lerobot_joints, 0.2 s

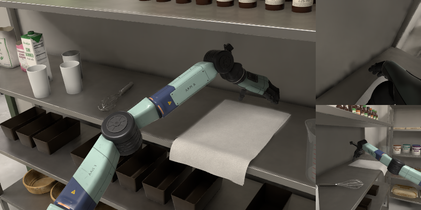R joints 133 -66 94 24 61 64 51, 747 426 41, 23 34 -91, 92 -37 10, 96, tips 15 -12 123, 21 106 124, 4 106 125, -13 107 121, -28 103 103. Camera 245 -662 640, 12 88 -46, 98 -17 -8
{"j1.pos": 132.8, "j2.pos": -66.2, "j3.pos": 94.3, "j4.pos": 24.4, "j5.pos": 61.4, "j6.pos": 64.1, "j7.pos": 51.2, "grip.pos": 100, "thumb_x.pos": 15.1, "thumb_y.pos": -12.1, "thumb_z.pos": 123.1, "index_x.pos": 21.3, "index_y.pos": 105.6, "index_z.pos": 123.9, "middle_x.pos": 4.2, "middle_y.pos": 106.4, "middle_z.pos": 125.0, "ring_x.pos": -12.6, "ring_y.pos": 106.9, "ring_z.pos": 121.5, "little_x.pos": -27.7, "little_y.pos": 103.1, "little_z.pos": 103.0}

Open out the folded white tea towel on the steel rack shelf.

{"j1.pos": 127.8, "j2.pos": -62.1, "j3.pos": 95.7, "j4.pos": 34.9, "j5.pos": 60.7, "j6.pos": 66.5, "j7.pos": 32.2, "grip.pos": 100, "thumb_x.pos": 15.0, "thumb_y.pos": -12.1, "thumb_z.pos": 123.2, "index_x.pos": 21.4, "index_y.pos": 105.6, "index_z.pos": 123.9, "middle_x.pos": 4.1, "middle_y.pos": 106.5, "middle_z.pos": 125.0, "ring_x.pos": -12.5, "ring_y.pos": 106.4, "ring_z.pos": 121.6, "little_x.pos": -27.7, "little_y.pos": 104.0, "little_z.pos": 102.3}
